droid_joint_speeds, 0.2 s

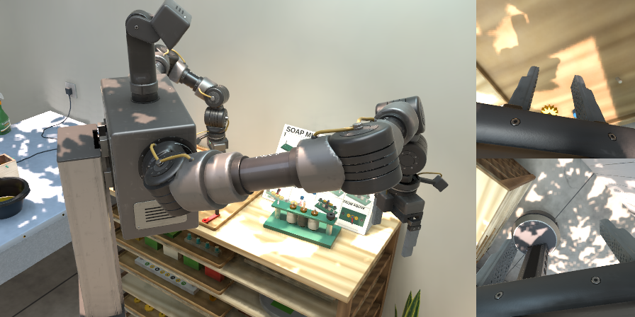R joints 120 42 -116 97 -83 21 142, 532 -353 373, 0 0 -100, 0 -100 0, 110. L joints 88 76 -117 111 -62 -11 -58, 357 505 115, 0 0 -100, 1 100 0, 44. Torso joints 905. Base. Camera -66 -1075 1029, 27 84 -47, 95 -30 2

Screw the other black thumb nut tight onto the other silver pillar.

[0.00, 0.00, 0.00, 0.00, 0.00, 0.00, 0.00, 0.00, -0.10, 0.51, 0.02, -0.20, 0.11, 0.09, -0.12, 0.60, 0.000, 0.000, 0.000, 0.00]
